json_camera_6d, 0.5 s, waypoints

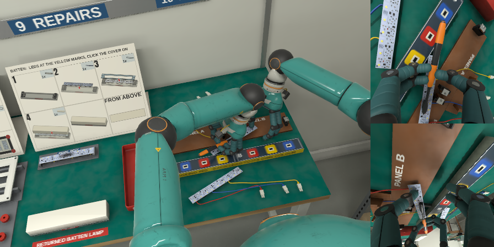R 244 19 1090, -14 85 52, 58 49 -65, 55, tips 0 -37 145, 12 35 146, -12 35 146. L 109 71 1064, -28 61 74, -64 -69 32, 6, tips 0 12 129, 12 -9 130, -12 -13 127. Base. Camera 910, -10 -64 -76
{"right": {"position": [0.244, 0.019, 1.090], "rotation": [0.801, -0.209, 0.562, 0.582, 0.492, -0.647], "gripper": 0.055, "thumb": [0.000, -0.037, 0.145], "index": [0.012, 0.035, 0.146], "middle": [-0.012, 0.035, 0.146]}, "left": {"position": [0.109, 0.071, 1.064], "rotation": [-0.710, 0.386, -0.589, -0.644, -0.694, 0.323], "gripper": 0.006, "thumb": [0.000, 0.012, 0.129], "index": [0.012, -0.009, 0.130], "middle": [-0.012, -0.013, 0.127]}, "base": [0.000, 0.000, 0.000]}

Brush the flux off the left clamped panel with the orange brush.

{"right": {"position": [0.244, 0.023, 1.093], "rotation": [0.804, -0.206, 0.557, 0.579, 0.483, -0.657], "gripper": 0.061, "thumb": [0.000, -0.042, 0.146], "index": [0.012, 0.036, 0.146], "middle": [-0.012, 0.036, 0.146]}, "left": {"position": [0.073, 0.092, 1.051], "rotation": [-0.709, 0.381, -0.593, -0.644, -0.693, 0.324], "gripper": 0.000, "thumb": [0.000, 0.002, 0.123], "index": [0.012, 0.004, 0.122], "middle": [-0.012, -0.006, 0.124]}, "base": [0.000, 0.000, 0.000]}
